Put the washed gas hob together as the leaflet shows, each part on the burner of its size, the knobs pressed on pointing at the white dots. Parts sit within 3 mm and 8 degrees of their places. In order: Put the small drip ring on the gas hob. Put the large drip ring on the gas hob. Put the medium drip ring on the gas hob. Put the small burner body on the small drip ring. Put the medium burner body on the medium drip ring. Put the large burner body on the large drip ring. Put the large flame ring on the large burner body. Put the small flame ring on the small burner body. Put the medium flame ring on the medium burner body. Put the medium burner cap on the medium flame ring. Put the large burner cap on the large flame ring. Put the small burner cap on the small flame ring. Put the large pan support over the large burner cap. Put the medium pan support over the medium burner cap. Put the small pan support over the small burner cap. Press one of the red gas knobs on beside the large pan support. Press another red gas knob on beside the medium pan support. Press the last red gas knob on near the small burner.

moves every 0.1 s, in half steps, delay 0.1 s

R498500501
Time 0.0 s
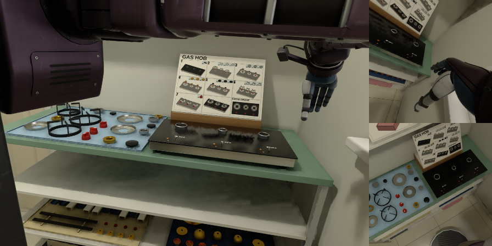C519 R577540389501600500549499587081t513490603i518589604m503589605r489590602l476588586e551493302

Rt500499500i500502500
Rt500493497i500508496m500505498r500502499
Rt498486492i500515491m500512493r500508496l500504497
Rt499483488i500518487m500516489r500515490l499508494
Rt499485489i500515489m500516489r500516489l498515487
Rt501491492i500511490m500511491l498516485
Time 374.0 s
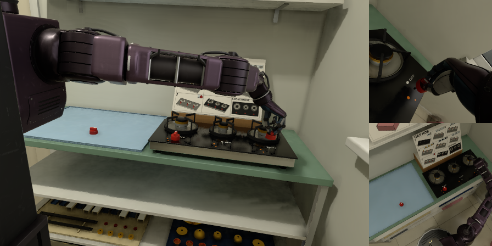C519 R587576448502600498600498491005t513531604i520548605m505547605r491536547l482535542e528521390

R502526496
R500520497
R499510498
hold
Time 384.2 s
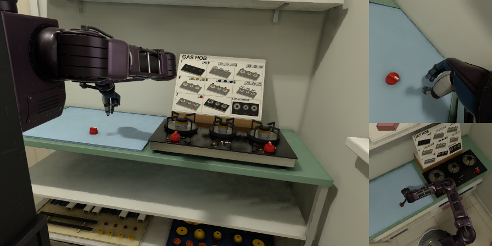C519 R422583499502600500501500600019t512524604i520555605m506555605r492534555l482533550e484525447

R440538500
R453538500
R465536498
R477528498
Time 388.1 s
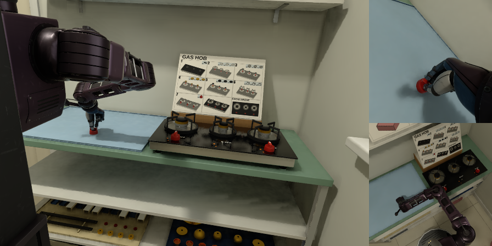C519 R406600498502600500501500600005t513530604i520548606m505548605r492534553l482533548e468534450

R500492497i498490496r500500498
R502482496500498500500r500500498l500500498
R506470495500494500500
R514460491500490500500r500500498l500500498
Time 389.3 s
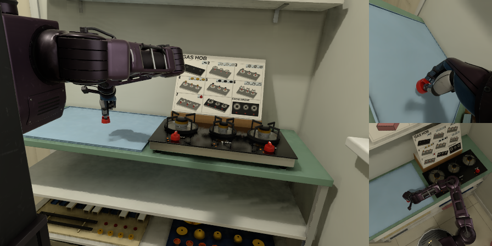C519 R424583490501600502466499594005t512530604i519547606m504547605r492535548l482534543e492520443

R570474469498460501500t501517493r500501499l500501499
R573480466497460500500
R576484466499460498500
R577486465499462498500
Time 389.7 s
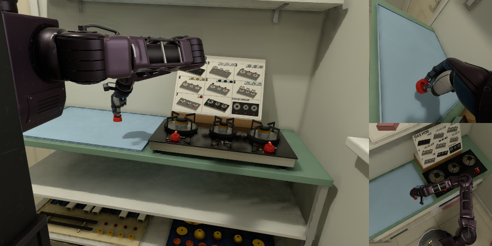C519 R438578483501600502442499582005t512530604i519547605m504547605r492535547l482535542e506513432

R580488466500462500500
R583488466500460500500
R587490465500460500500
R590492465500460500500
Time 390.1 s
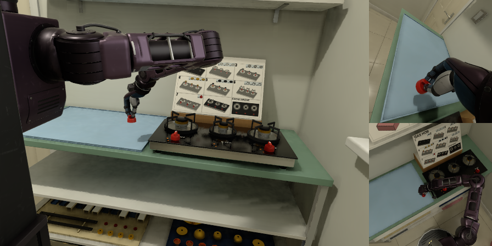C519 R454576476500600502424499564005t512530604i519547605m504547605r492535547l482535542e516509419

R589496464500460500500
R587496465499462498500
R580496466499466498500
R576498469499468498500e514508460
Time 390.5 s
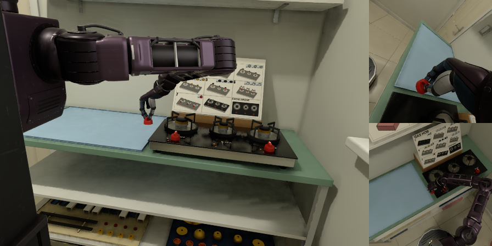C519 R472575469500600502410499544005t512530604i519547605m504547605r492535547l482535542e523512406

R568498473499472498500
R564500477499476498500
R556500480499480498500
R550502482499484498500
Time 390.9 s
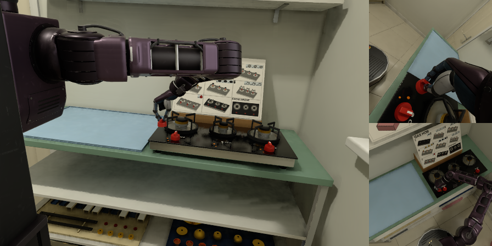C519 R485575464499600502404499527005t512530604i519547605m504547605r492535547l482535542e526514400

R543500486500486500500
R534500488500488500500
R522500489499490498500t500517493m500491495r499501500
R516500492499494498500
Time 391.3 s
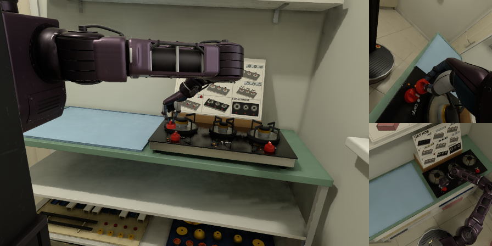C519 R494575461499600502402499518005t512530604i519547605m504547605r492535547l482535542e527515397

hold
hold
hold
hold
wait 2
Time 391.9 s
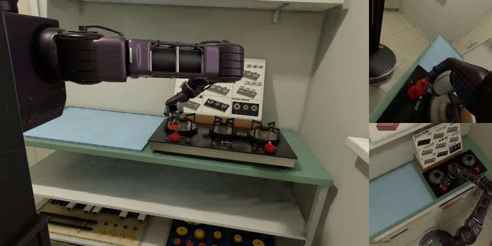C519 R495575460499600502401499517005t511530604i519547605m504547605r491536547l482535542e527515397

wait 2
B500497500
B500489500
B500478500
B500466500
B500456500
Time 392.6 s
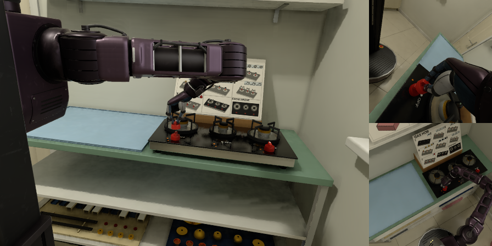C519 R499575460500600502401499517005t511530604i519547605m504547605r491536547l482535542e531515396

R503500500 B500449500
B500447500
B500446500
B500448500
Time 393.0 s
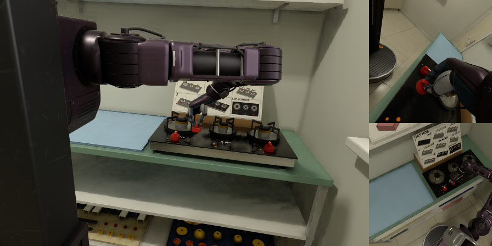C519 R520575457499600502401499517005t511530604i519547605m504547605r491536547l482535542e551515393

B500453500
B500461500
B500471500
B500483500
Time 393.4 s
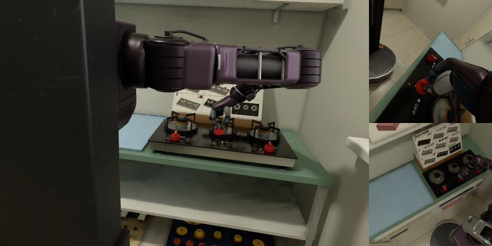C519 R539575453499600502401499517005t511530604i519547605m504547605r491536547l482535542e570515390

hold
hold
hold
hold
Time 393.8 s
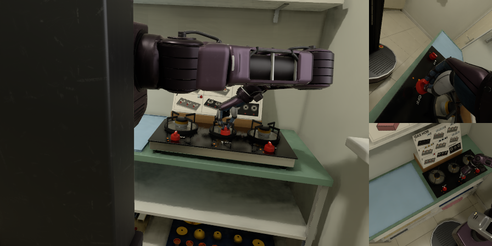C519 R543575453499600502401499517005t511530604i519547605m504547605r491536547l482535542e574515390

hold
hold
hold
hold
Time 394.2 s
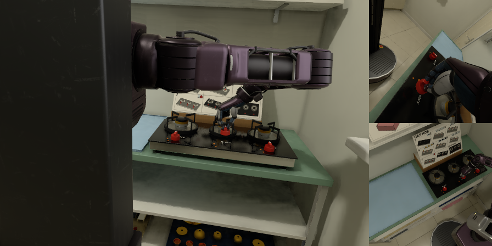C519 R543575453499600502401499517005t511530604i519547605m504547605r491536547l482535542e574515389

R497502500501500502500
R497506500501500504500
R497512497502500506500
R495516497502500506500
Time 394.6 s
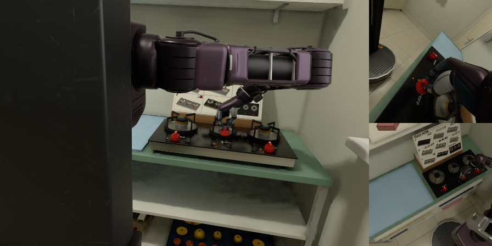C519 R543576453498600502401498517005t511530604i519547605m504547605r491536547l482535542e574515389

R495518497502500506500
R496518498501500504500
R497516500501500504500
R497514500t502517494
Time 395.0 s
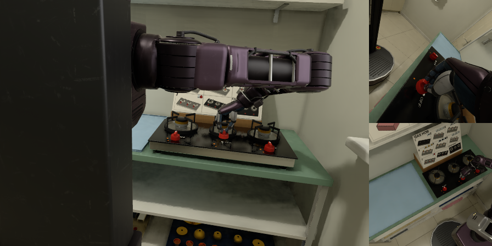C519 R542579453494600503402494517005t511530604i519547605m504547605r491536547l482535542e574517389

R496510498
R496508498
hold
R497502500
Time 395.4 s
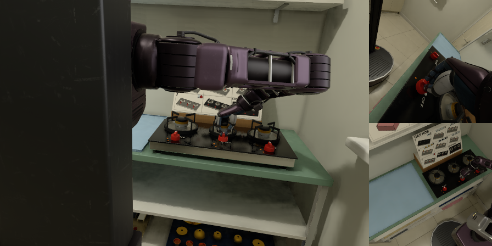C519 R542582452493600503402492517005t512530604i519547605m504547605r491536547l482535542e574518390

hold
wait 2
R499502498
R500504500
R500506500
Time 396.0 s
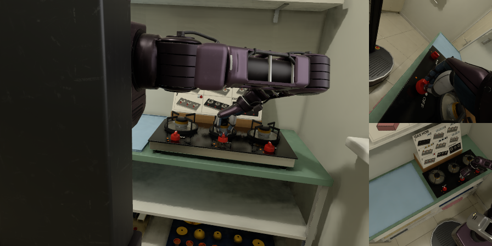C519 R542582452493600503402492517005t512530604i519547605m504547605r491536547l482535542e574518390

R498508501
R497508500
R497506500
hold
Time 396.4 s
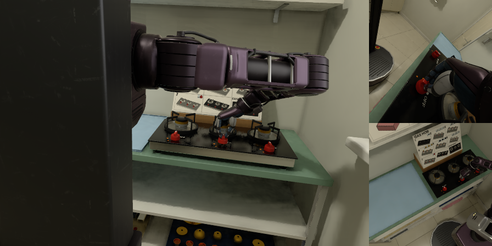C519 R542584453493600503402492517005t512530604i519547605m504547605r491536547l482535542e574519390

hold
hold
R499502498
R499506498
R499510498
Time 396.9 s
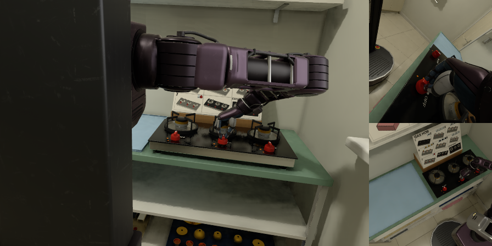C519 R542585453493600503402492517005t512530604i519547605m504547605r491536547l482535542e574519390

R499510498
R497510497
R496510498
R499512498
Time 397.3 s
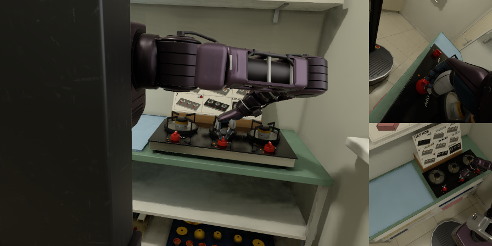C519 R542586453493600504402492517005t512530604i519547605m504547605r491536547l482535542e574520391

R499514498
R499516498
R500518500
R500520500
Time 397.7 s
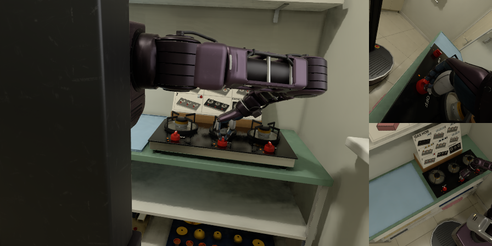C519 R542586452493600504402492517004t511530604i519547605m504547605r491536547l482535542e574520391

R500522500t503517493
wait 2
R499516498
R499510498
R500506500
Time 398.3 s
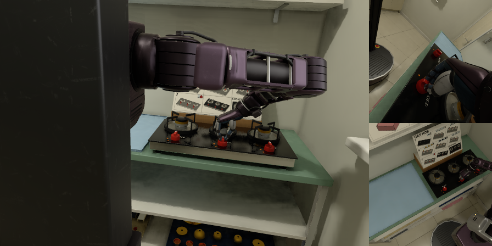C519 R542586452493600504402493517004t512530603i519547605m504547605r491536547l482535542e574520391

R500500500498500501500
R499498498
R499496498
R499496498
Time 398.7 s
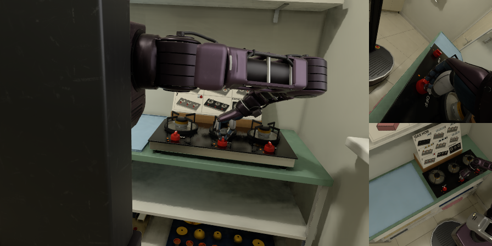C519 R542586453493600503402492517005t512530604i519547605m504547605r491536547l482535542e574520391

R499494498
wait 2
R499498498t501513496i499493498m500493497
Rt500504499i500498499m500498499
R497500500t500499500i500501500m500501500
Rt500497500i500503500m500503500
R499496498t500495500i500505500m500505500
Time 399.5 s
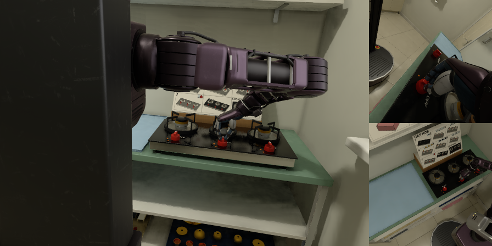C519 R542586453493600503402492517007t512529604i520548606m505548605r491536547l482535542e574520391

R499488498t500498500i500503500m500503500r500500501l500499501
R497478500t500492500i500509500m500508500r500499504l500499503
R497468500t501495500i500506500r500499503l500499502
R496454498t501485501i500517500m500516500r500498505l501499504
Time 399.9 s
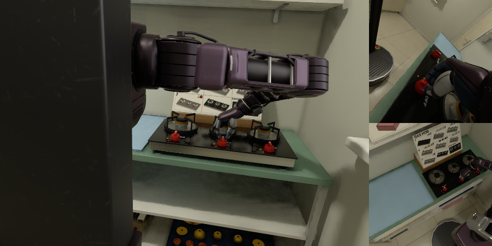C519 R542584452493600503402492517016t512524604i519553606m505553605r491536548l482535543e574519390

R495442497t501496501i500505500m501505500r500500503l500500503e506476488
R496434498t500487501i500513500m501513500r500501503l500500503
R500432500t500497500i500502500m500502500r500500502
R501440502t500486500i500514500m500514500r500500502l500500501
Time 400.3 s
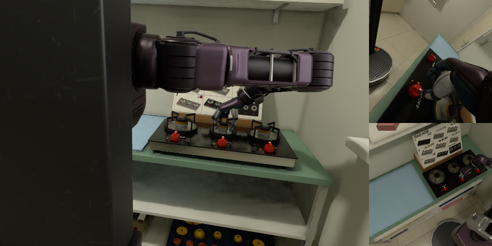C519 R542574452493600504402492517039t513514605i520565606m505565606r491535553l482534547e575516388

R500452500t500479498i500519499m500521500l500500501
R499468498i500518498r500499502l501499502
R499478498i500511498m500512499
R499488498
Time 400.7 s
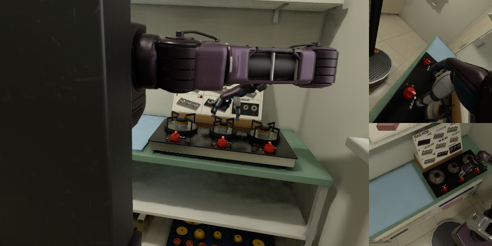C519 R542565452493600503402492517080t512493604i520586605m505586606r491535555l482534549e575513387

hold
hold
hold
B496500500
B484500500
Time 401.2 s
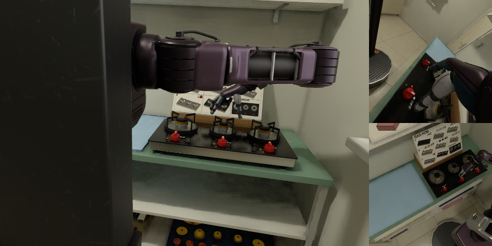C519 R542563452493600503402492517081t512490603i520589604m505590605r491534556l482533550e575513387

B468500500
R496494488 B454500500
B447500500
B447500500
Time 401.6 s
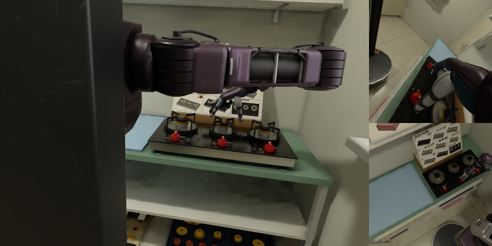C519 R541563442493600503402492517081t512490603i520589604m505590605r491534556l482533550e573513375

B454500500
B466500500
B483500500
hold
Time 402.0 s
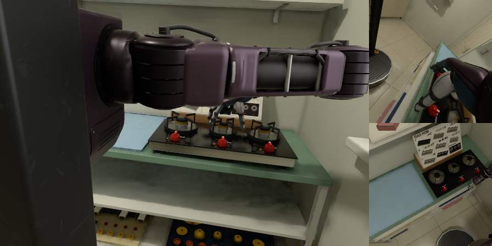C519 R537563421493600504402492517081t512490603i520589604m505590605r491534556l482533550e570513356

hold
hold
hold
hold
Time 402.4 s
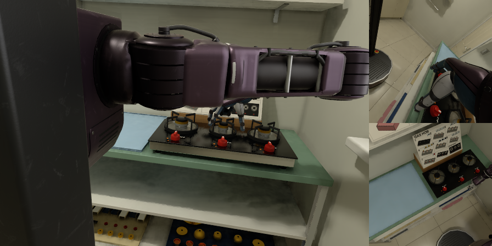C519 R537563422493600503402492517081t512490603i520589604m505590605r491534556l482533550e570513355

hold
hold
hold
hold
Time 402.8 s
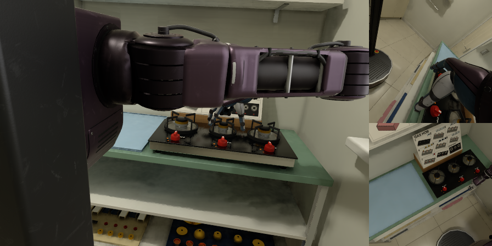C519 R537563421493600503402492517081t512490603i520589604m505590605r491534556l482533550e570513355

hold
hold
hold
hold
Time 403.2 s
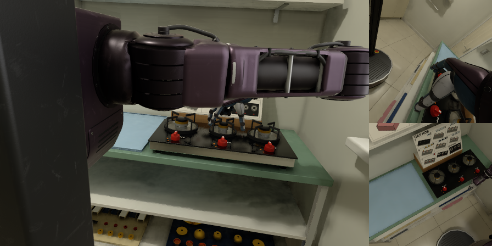C519 R537563421493600503402492517081t512490603i520589604m505590605r491534556l482533550e570513355

hold
hold
hold
hold
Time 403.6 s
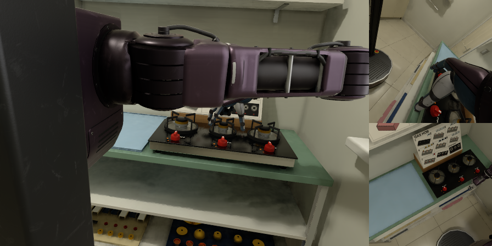C519 R537563421493600503402492517081t512490603i520589604m505590605r491534556l482533550e570513355

done
